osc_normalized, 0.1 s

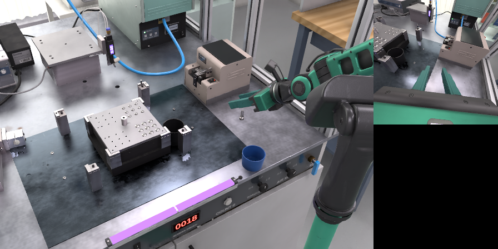R 752 417 109, 42 67 -61, 85 -53 0, 40. Camera -258 352 878, 74 17 -66, 23 -97 1

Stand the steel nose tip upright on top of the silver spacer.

[0.046, -0.056, -0.037, -0.002, 0.010, -0.037, 0.38]
